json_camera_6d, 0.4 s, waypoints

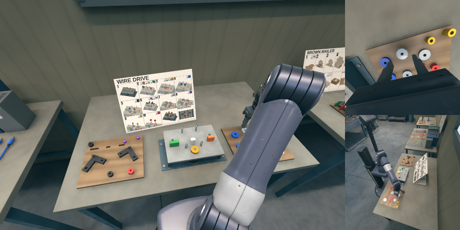R 409 51 785, -1 70 72, 98 -12 13, 54. Base. Head -10 46. Camera 677, 0 -69 -72
{"arm": {"position": [0.409, 0.051, 0.785], "rotation": [-0.174, -0.705, 0.687, 0.985, -0.121, 0.126], "gripper": 0.054}, "base": [0.000, 0.000, 0.000], "head": [-0.170, 0.802]}

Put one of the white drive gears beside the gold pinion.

{"arm": {"position": [0.408, 0.084, 0.822], "rotation": [-0.182, -0.706, 0.685, 0.983, -0.130, 0.128], "gripper": 0.054}, "base": [0.000, 0.000, -0.001], "head": [-0.170, 0.802]}
